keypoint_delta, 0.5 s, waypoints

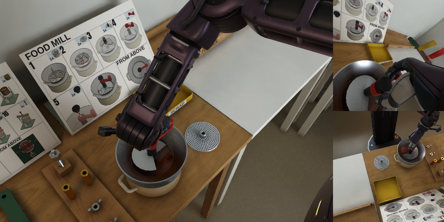R -39 598 379, 1 100 0, 25 0 97, 47, tips 13 10 104, 20 69 105, 6 69 105, -8 33 55, -18 33 50. Base. Camera 804, 0 79 61, 100 0 0

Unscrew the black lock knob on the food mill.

R499501500492499508505499494t500500500m500500500r500500499l500500500 B500500500
